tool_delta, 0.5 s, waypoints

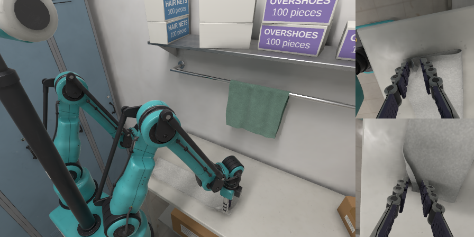R 167 839 516, 0 100 0, 57 0 82, 24. L -213 839 779, 0 100 0, 57 0 82, 24. Camera 868, -4 56 83, 100 7 0

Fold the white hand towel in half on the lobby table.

R500490432500500500500 L501490432500500500500
